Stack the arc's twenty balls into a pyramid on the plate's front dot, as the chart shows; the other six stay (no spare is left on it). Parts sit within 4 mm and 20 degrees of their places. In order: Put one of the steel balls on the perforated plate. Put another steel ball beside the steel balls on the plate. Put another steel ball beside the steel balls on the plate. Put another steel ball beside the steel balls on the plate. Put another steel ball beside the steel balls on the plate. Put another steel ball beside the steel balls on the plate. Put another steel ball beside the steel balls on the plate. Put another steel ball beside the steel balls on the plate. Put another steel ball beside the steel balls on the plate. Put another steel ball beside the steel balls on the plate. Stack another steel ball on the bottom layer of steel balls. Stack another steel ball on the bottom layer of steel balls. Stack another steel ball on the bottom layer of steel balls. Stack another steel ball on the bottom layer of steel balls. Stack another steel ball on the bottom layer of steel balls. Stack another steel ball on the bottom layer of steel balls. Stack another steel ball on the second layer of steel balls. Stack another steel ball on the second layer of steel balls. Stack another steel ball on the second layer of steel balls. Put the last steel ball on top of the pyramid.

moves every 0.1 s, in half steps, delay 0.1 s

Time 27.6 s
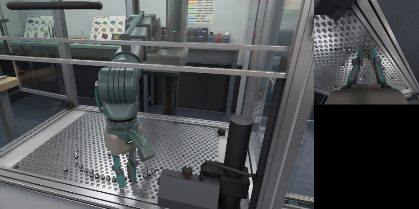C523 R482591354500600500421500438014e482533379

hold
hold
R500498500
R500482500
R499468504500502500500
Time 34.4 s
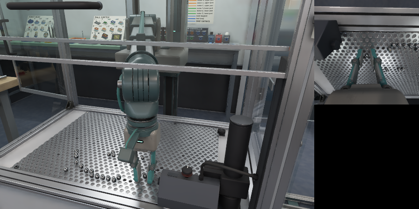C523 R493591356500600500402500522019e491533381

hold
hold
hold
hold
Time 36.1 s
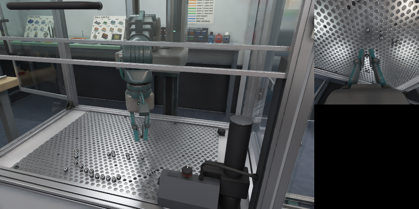C523 R488584393500600499404500473011e487526418

R488510600502462501500
R491512575502470501500
R494512550501480498500
R495510528
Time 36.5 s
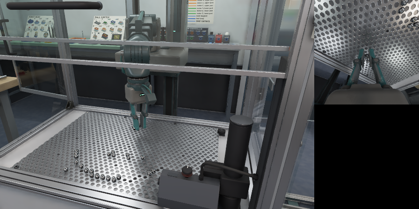C523 R486586411500600500413500451011e485527436

R496506512500496500500
R499502504
hold
hold
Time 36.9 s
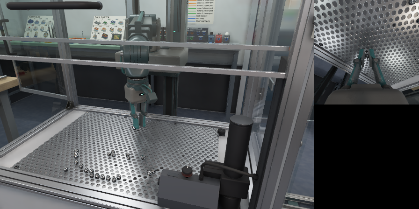C523 R485587414500600500415500447011e485529440

hold
R500510500
R500518500
R500522500
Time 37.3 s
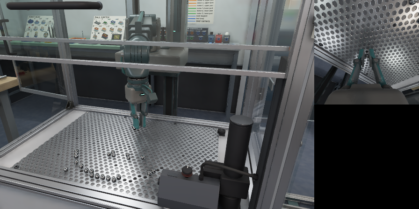C523 R486588414500600500415500447011e485529440

R500518500
R500512500
R500508500500500500508
hold
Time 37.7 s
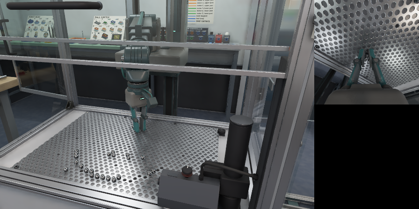C523 R486591414500600500415500447011e485531440

R500502500
hold
hold
hold
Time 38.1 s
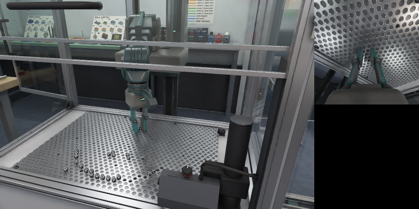C523 R486591414500600500415500447019e485532439

R500498500
R500482500
R501468496500502500500
R504462473500510500500
R510466445500522500500
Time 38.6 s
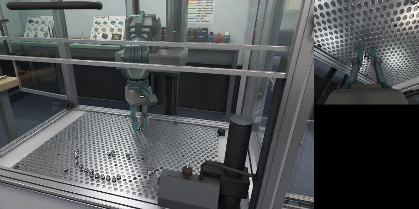C523 R486588414500600500415500447019e485530439

R514474414501534498500
R520480394501542498500
R521484382500546500500
R522486380500548500500
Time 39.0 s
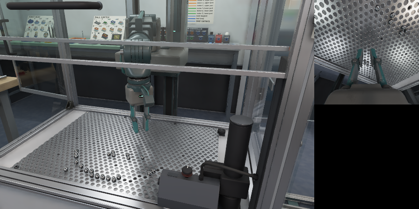C523 R488583399500600500406500465019e486526427

R522490380500548500500
R522494380500548500500
R522496380500548500500
R519500384500546500500
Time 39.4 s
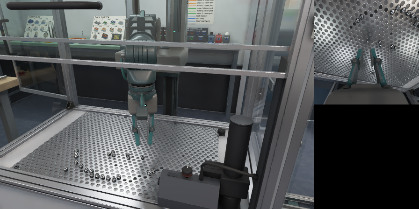C523 R492582379500600500400500494019e490524406

R517502397500542500500
R515506417498534499500
R512508442497524500500
R507508466497514500500
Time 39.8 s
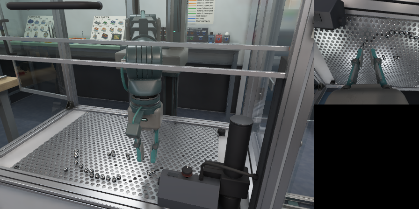C523 R495582361500600500402500518019e493524387

R503506482
R500504493500502500500
hold
hold
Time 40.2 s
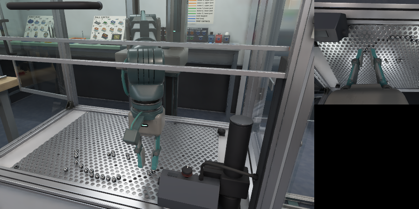C523 R495583358500600500402500522019e494525383

hold
R502520501
R502538501
R500546500
R500536500
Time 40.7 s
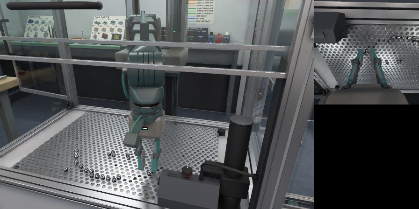C523 R495586358500600500402500522019e494528383

R500524500
R500514500
hold
hold
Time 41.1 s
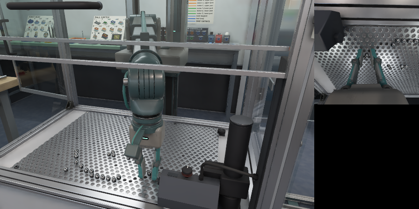C523 R495591358500600500402500522019e494532383

R500500500500500500490
hold
hold
hold
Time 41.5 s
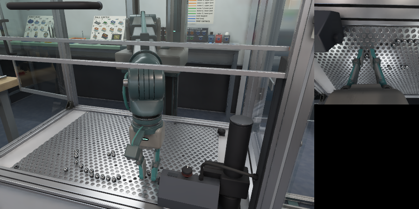C523 R495591358500600500402500522012e494533383

R500498500
R500482500
R499466504
R494462525
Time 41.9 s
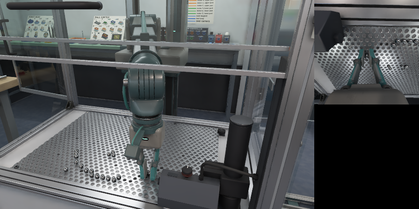C523 R495591358500600500402500522011e494532383

R486470551500502500500
R477480580
R472486601500504500500
R470492611
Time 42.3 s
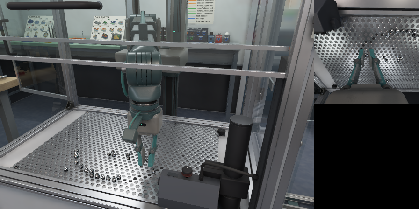C523 R493585365500600500403500522011e492527390

R469496616500504500500
R469500616
R470502614500504500500
R470504614
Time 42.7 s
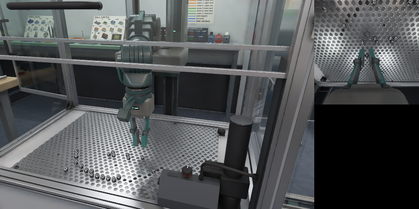C523 R488584385500600499403500524011e487526410

R470506611502504501500
R473510599
R477512580
R485512556
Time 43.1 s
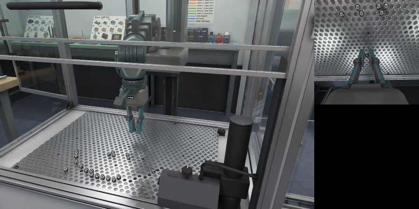C523 R483585404500600500404500526011e483527429

R490512535
R496508517
hold
hold
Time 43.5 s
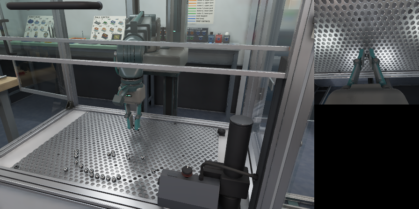C523 R481587412500600500404500527011e481528437

R500500500500502500500
hold
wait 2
R500510500
R500518500
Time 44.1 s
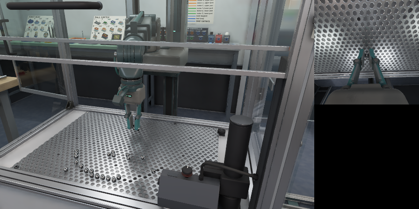C523 R481587412500600500404500527011e481529437

R500522500
R500516500
R500512500
R500508500500500500508
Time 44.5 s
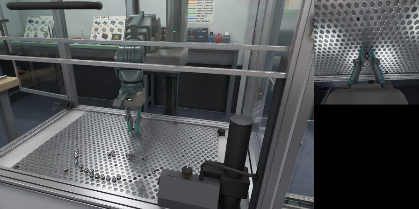C523 R481590412500600500404500527011e481531437

hold
hold
hold
hold
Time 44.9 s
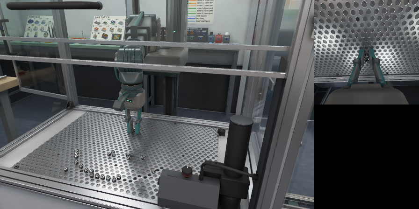C523 R481591412500600500404500527017e481532437

hold
R500498500
R500484500
R502468497500498500500
R509462477500494500500
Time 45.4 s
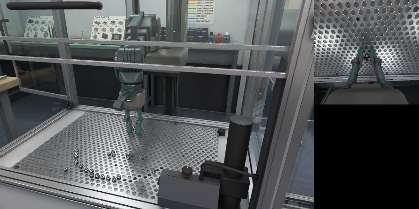C523 R481591412500600500404500527019e481531437

R518466451500490500500
R526474423500484500500
R533480403500480500500
R537484394500478500500
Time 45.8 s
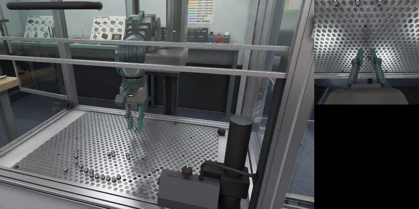C523 R483585405500600500403500522019e483526430

R537486389500478500500
R537490389501478498500
R537492389500478500500
R538496392498478499500
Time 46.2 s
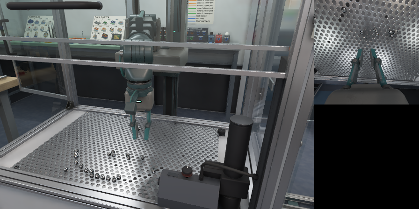C523 R490582386500600500400500509019e489524411

R537500394498478499500
R533504406498480499500
R527506421500484500500
R518508447500488500500
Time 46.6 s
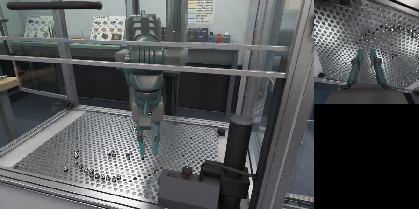C523 R496582368500600500400500496019e494524393

R512508467
hold
hold
hold
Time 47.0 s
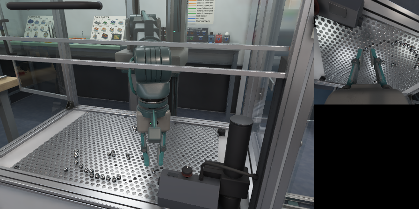C523 R499583360500600500400500491019e496525385

hold
R500522500
R500540500
R500546500
R500536500
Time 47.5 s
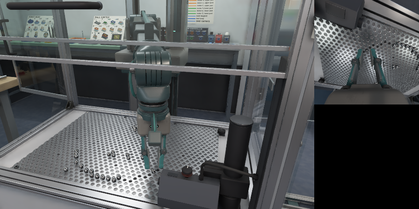C523 R499586360500600500400500491019e496528385

R500522500
R500514500
hold
hold
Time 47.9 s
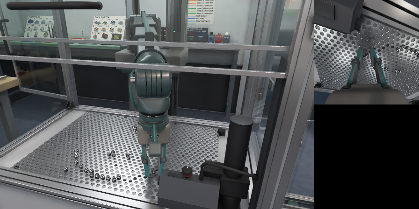C523 R499591360500600500400500491019e496532385

R500500500500500500490
hold
hold
hold
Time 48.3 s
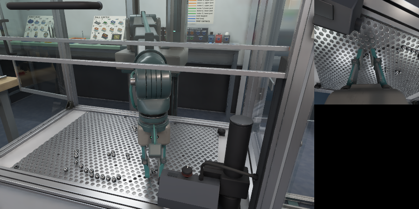C523 R499591360500600500400500491016e496533385

hold
hold
R500498500
R500482500
R499468504500498500500
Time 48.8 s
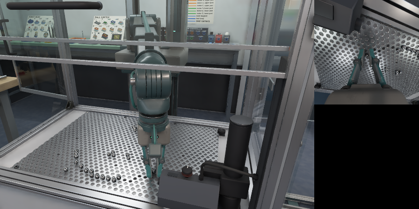C523 R499591360500600500400500491011e496533385

R492462529500492500500
R484468560500484500500
R477478594500476500500
R473486616500470500500
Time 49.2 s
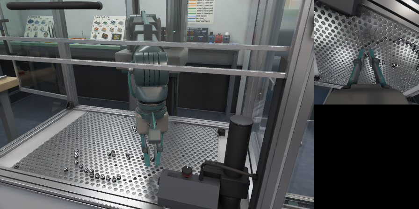C523 R497585366500600500401500485011e495528389

R470494628500466500500
R469498633500464500500
R469502633500464500500
R469506630500464500500
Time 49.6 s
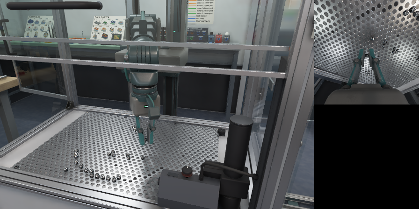C523 R492584388500600500406500466011e491526410

R472510615500470500500
R477512594502474501500
R485512566502482501500
R491512540
